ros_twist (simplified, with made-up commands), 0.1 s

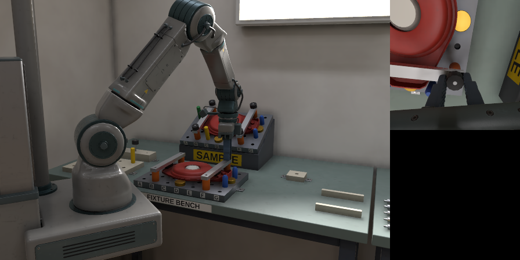R 531 173 83, 1 1 -100, 64 76 1, 27. Base. Camera -140 -925 455, 44 87 -22, 90 -45 0

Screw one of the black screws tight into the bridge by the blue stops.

twist: {linear: {x: -0.001, y: -0.003, z: -0.002}, angular: {x: 0.01, y: 0.01, z: -2.13}}
gripper: {position: 0.000}
cmd_vel: {linear: {x: 0.000, y: 0.000}, angular: {z: 0.00}}
